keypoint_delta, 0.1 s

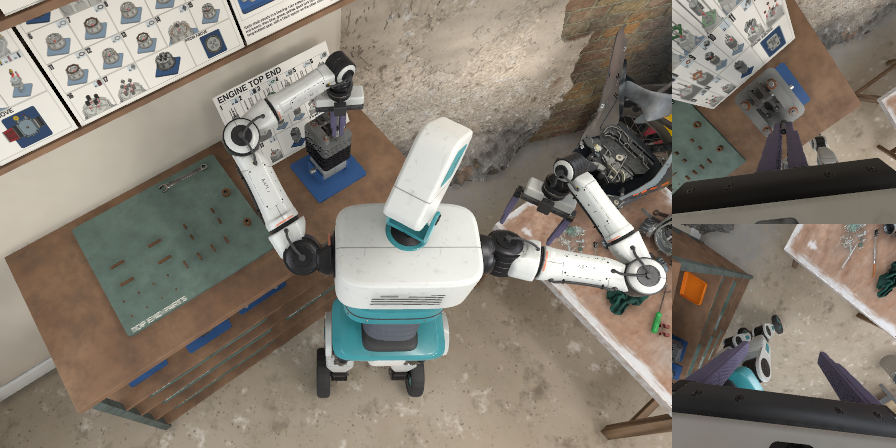R 569 1286 634, -10 98 -18, 87 0 -49, 128. L 27 1194 904, 0 100 1, 99 0 11, 9. Base. Camera 1465, 2 89 45, 100 -2 0

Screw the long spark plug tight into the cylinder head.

R500500500 L500505501490500499508501501 B500500500
